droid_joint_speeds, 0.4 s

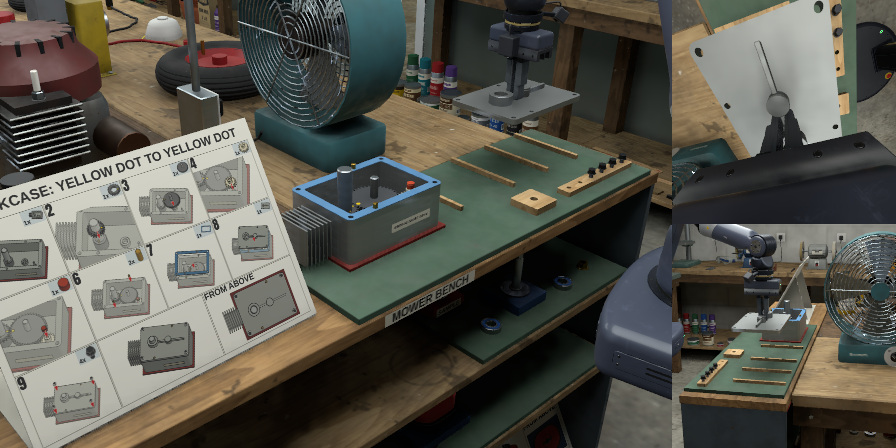R joints 33 40 66 0 75 70, 502 -288 177, -1 0 -100, -97 22 1, 6. Torso joints 528. Base. Camera -48 1046 653, 52 -71 -48, -81 -59 0

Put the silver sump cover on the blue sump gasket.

[-0.29, -0.16, 0.12, 0.00, 0.05, 0.29, 1.00, 0.000, 0.000, 0.000, 0.000]
